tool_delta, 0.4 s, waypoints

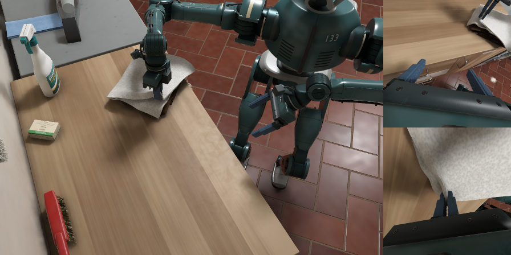R -98 862 780, -1 100 -5, 37 5 93, 5. L 210 815 644, -71 71 2, 2 0 100, 101. Camera 940, 2 80 60, 100 -2 0

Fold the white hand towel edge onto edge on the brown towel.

R500496499499500500499 L500500500500500500500
